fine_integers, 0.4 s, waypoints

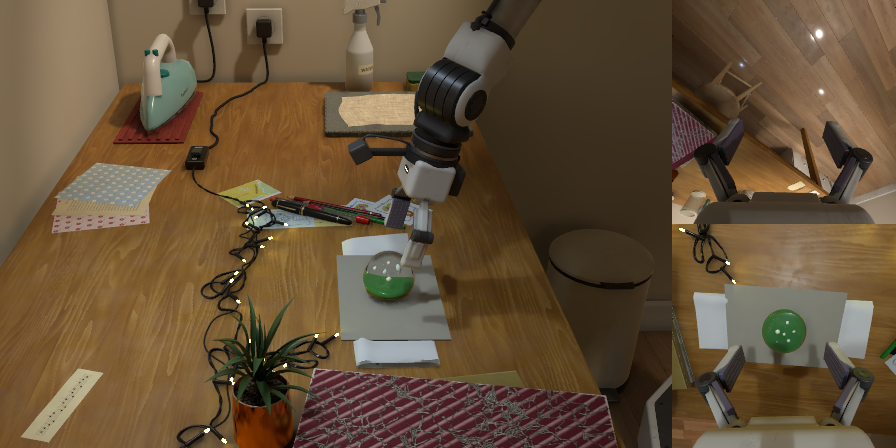R 717 -428 829, 21 -16 -96, -61 -79 -1, 96. L 680 248 1002, 0 0 -100, 0 100 0, 96. Camera 1439 154 1366, -63 -61 -48, -70 72 0
71694,-42756,82941,28729,-9866,3880,9600,68046,24768,100182,17,-31412,-43,9600

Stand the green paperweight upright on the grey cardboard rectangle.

66085,-40564,90649,28719,-9874,3737,9600,68003,24792,100203,14,-31434,-32,9600
